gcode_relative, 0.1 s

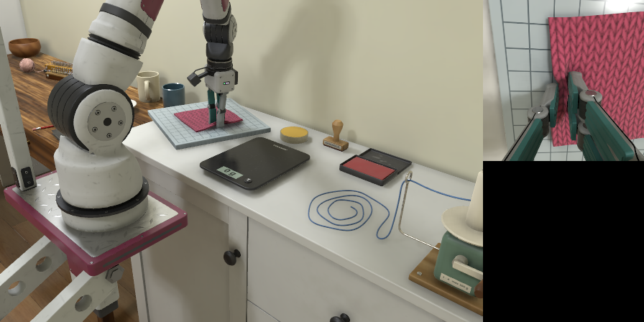R 756 137 34, 3 8 -100, 32 95 8, 10. Camera -35 -693 494, 65 61 -46, 69 -73 0

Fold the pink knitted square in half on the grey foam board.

G91 G1 X0.8 Y1.3 Z-0.2 A0.0 B0.0 C0.0 S5.3
